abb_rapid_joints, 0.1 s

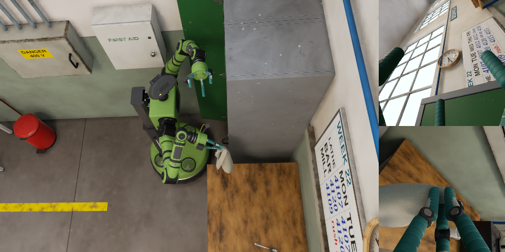R joints 132 83 -69 131 -102 99 -38, 401 -373 416, 89 -20 -41, 39 -9 91, 9. L joints 152 6 -90 55 0 30 -124, 329 -195 758, 9 -98 17, 10 -17 -98, 102. Torso joints 691. Camera 445 -985 2159, -11 39 -91, 99 1 -12
T_ROB_R: MoveAbsJ [132.4,83.4,-69.2,130.9,-101.6,98.6,-38.3], vmax, fine, tool0;
T_ROB_R: g_MoveTo 8.9;
T_ROB_L: MoveAbsJ [151.9,6.4,-89.9,54.8,0.4,30.4,-123.6], vmax, fine, tool0;
T_ROB_L: g_MoveTo 102.0;
Set_torso [690.8];

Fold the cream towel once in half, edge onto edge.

T_ROB_R: g_MoveTo 5.0;
